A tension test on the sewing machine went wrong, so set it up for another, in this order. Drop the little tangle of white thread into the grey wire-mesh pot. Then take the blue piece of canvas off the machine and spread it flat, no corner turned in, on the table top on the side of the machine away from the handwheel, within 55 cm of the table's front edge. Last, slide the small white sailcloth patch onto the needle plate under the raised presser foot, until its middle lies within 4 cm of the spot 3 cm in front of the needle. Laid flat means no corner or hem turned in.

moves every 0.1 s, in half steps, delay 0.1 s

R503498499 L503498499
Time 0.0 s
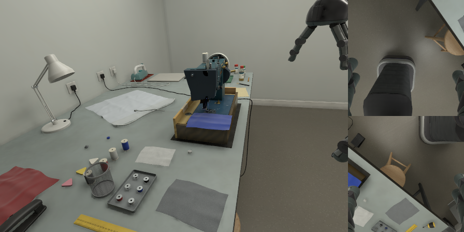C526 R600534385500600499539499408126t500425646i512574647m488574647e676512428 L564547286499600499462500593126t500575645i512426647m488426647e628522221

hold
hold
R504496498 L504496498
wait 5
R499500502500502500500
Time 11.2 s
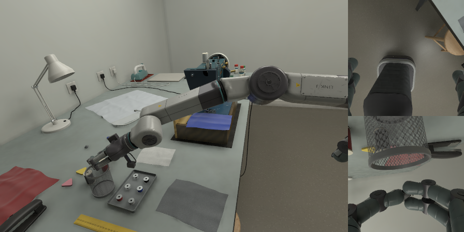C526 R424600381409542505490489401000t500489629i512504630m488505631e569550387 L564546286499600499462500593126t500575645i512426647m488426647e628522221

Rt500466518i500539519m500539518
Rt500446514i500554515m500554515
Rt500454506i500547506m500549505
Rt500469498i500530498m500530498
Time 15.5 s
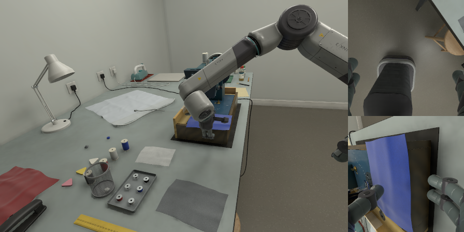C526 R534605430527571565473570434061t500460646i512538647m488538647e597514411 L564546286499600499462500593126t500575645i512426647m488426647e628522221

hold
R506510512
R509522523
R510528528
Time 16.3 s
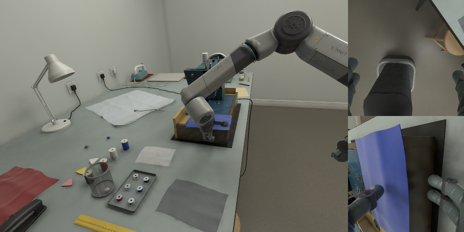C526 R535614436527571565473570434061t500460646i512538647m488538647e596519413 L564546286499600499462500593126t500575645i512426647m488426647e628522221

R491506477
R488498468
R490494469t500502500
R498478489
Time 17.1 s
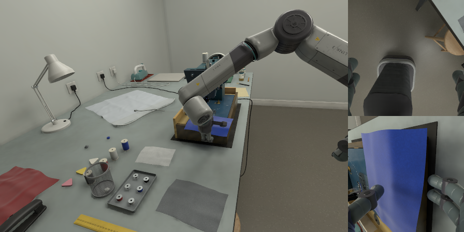C526 R534610432527571565473570434061t500460646i512538647m488538647e595517411 L565546286499600499462500593126t500575645i512426647m488426647e628522221

hold
Rt500503500i500497500m500497500
Rt500505500i500495500m500495500
Rt500505500i500495500m500495500
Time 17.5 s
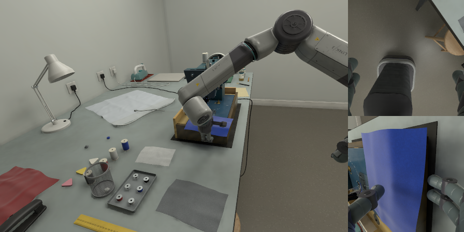C526 R533610432527571565473570434056t500463646i512536647m488536647e595517411 L564547286500600499462500593126t500575645i512426647m488426647e628522221

Rt500506500i500495500m500495500
Rt500506500i500495500m500494500
Rt500506500i500495500m500494500
Rt500506500i500495500m500494500
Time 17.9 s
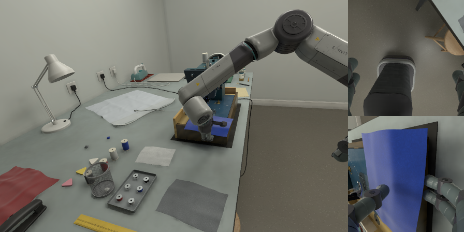C526 R533610432527571565473570434043t500470646i512530647m488529647e595517411 L564546286499600499462500593126t500575645i512426647m488426647e628522221

Rt500506500i500494500m500494500
Rt500506500i500495500m500494500
Rt500506500i500495500m500494500
Rt500506500i500495500m500494500
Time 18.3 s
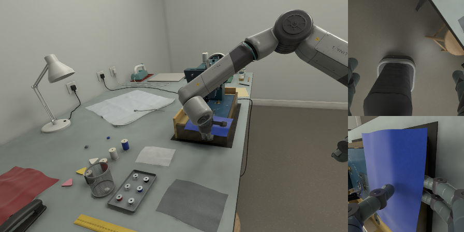C526 R533610432527571565473570434029t500477646i512524647m488522647e595517411 L564546286499600499462500593126t500575645i512426647m488426647e628522221

Rt500506500i500494500m500494500
Rt500506500i500495500m500494500
Rt500506500i500494500m500494500
Rt500506500i500494500m500494500
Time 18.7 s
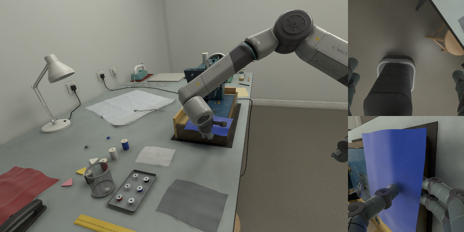C526 R533610432527571565473570434015t500484646i512518647m488515647e595517411 L564546286499600499462500593126t500575645i512426647m488426647e628522221

Rt500506500i500494500m500494500
Rt500506500i500494500m500494500
Rt500506500i500494500m500494500
Rt500506499i500494499m500493499
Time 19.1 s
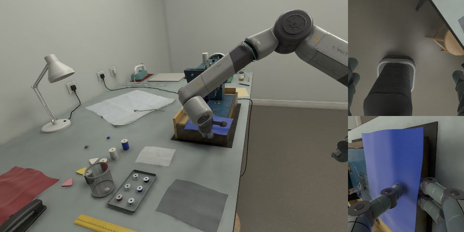C526 R533610432527571565473570434001t500491646i512511647m488509647e595517411 L564546286499600499462500593126t500575645i512426647m488426647e628522221

Rt500507499i500494499m500493499
R502492497i500494499m500494499
R495476482t500501499i500495500m500494499
R490460464t500501499i500494500
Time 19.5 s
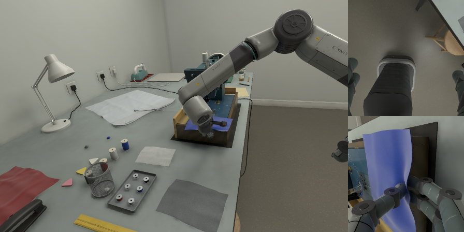C526 R533608431527571565473570434000t500493647i512507647m488505648e595517410 L564547286499600499462500593126t500575645i512426647m488426647e628522221

R485456448i500494500
R486464447t500507497i500497498m500495498e480504479
R490478464t500513494i500492495m500491495e484512491
R499492487t500519491i500488493m500486493
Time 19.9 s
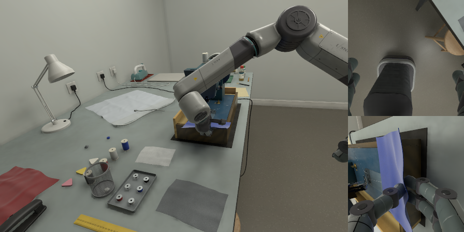C526 R529602421527571565473570434000t500493646i512505647m488503647e593515407 L564547286499600499462500593126t500575645i512426647m488426647e628522221

Rt500519490i500487493m500485492
Rm500485493
hold
hold
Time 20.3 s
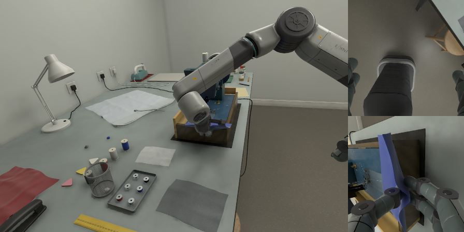C526 R529602421527571565473570434000t500495646i512505647m488503647e593516407 L564546286499600499462500593126t500575645i512426647m488426647e628522221

R496498471
R487504440e468518473
R484514421e460528470
R486526422e452532460
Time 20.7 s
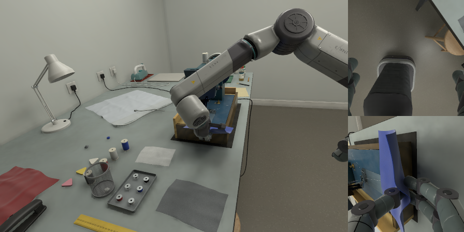C526 R527604411527571565473570434000t500495646i512505647m488503647e589518403 L564547286499600499462500593126t500575645i512426647m488426647e628522221

R486540435e455534459
R486548449e455546469
R489556459e461550478
R490554464
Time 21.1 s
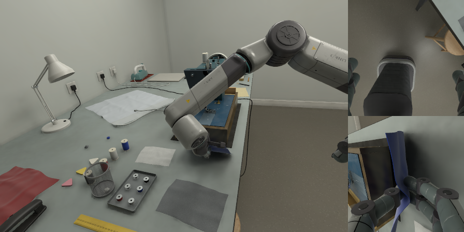C526 R523614399528571565473571434000t500495646i512504647m488503647e581526398 L564546286499600499462500593126t500575645i512426647m488426647e628522221

R491552467e467542470
R490542472e471544478
R491536474e475542480
R493530478
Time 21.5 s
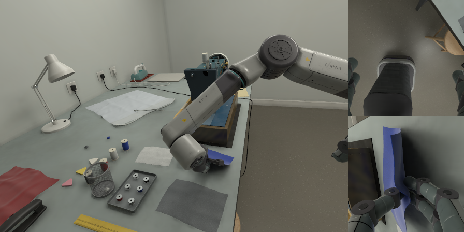C526 R521624393528571565473571434000t500495646i512504647m488503647e575533393 L564547286499600499462500593126t500575645i512426647m488426647e628522221

R496518485
hold
hold
hold
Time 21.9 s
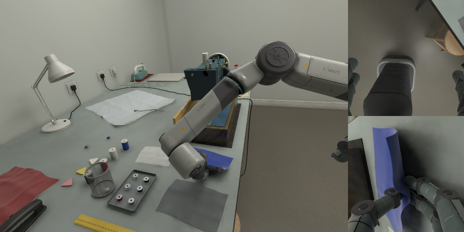C526 R520627391527571565473570434000t500495646i512504647m488503647e574535392 L564546286499600499462500593126t500575645i512426647m488426647e628522221

hold
hold
R498490492t500513493i500491496m500490495
R495482482t500496498i500507499m500506499
R493474478t500476500i500524500m500522500
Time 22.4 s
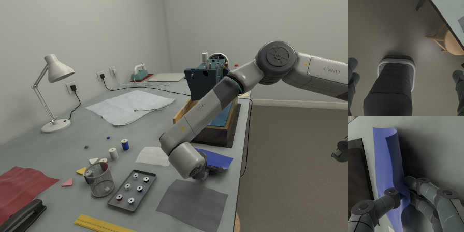C526 R519626390527571565473570434000t500494646i512505647m488503647e574535390 L564547286499600499462500593126t500575645i512426647m488426647e628522221

R493468478t500472500i500525500m500529500
R487450477496498502500t500475501i500524501m500526500
R479436481492498504500i500513500
R464436507479498510500t500495500
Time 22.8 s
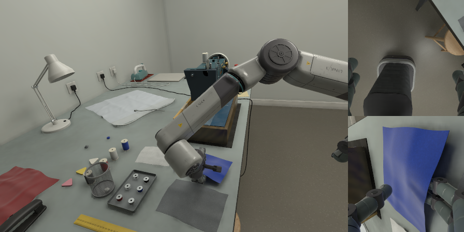C526 R516619386526573564473569433047t500467646i512531647m488531647e575531389 L564547286500600499462500593126t500575645i512426647m488426647e628522221

R450454541465496515500m500502500
R442466567456494521500
R435468577453492523500
R436474575454492524500e523538572
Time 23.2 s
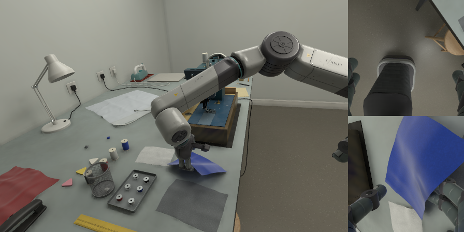C526 R505610395515589543468545417054t500464646i512535647m488535647e581531404 L564546286499600499462500593126t500575645i512426647m488426647e628522221

R434482578454492524500
R425500584457492524500
R421514584464492521500
R433526573474494516500
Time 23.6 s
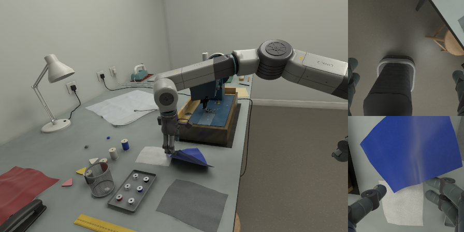C526 R489609411498599512469511406054t500464646i512535647m488535647e583542412 L564546286499600499462500593126t500575645i512426647m488426647e628522221

R452530552485498511500
R477518523
hold
R505494496501498503500
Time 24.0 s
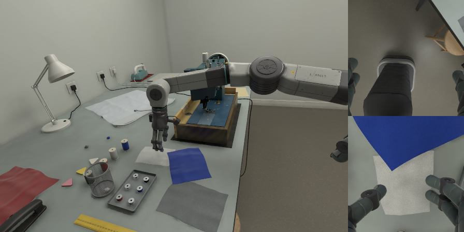C526 R479615420492600502470500405054t500464646i512535647m488535647e579549409 L564547286500600499462500593126t500575645i512426647m488426647e628522221

hold
R506498499500500500500
hold
R505496496
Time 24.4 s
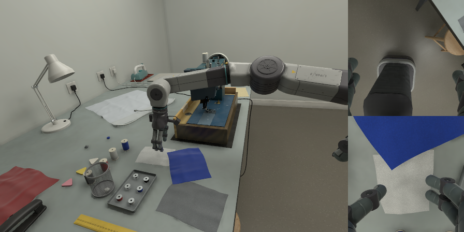C526 R480615420491600502470499404054t500464646i512535647m488535647e579549409 L564546286499600499462500593126t500575645i512426647m488426647e628522221

R511496495
R531502487499496497500
R554510474499492494500
R578516461498488492500
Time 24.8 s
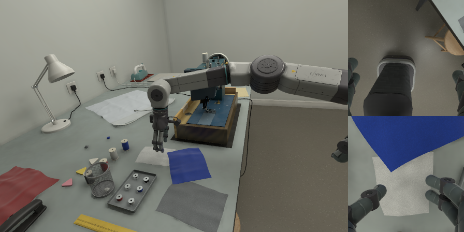C526 R483616418493600502472500404054t500464646i512535647m488535647e583546414 L564547286500600499462500593126t500575645i512426647m488426647e628522221

R588520456497486491500
R584524456497486491500e540510547
R569526463497490493500e526518533
R554534474499494494500
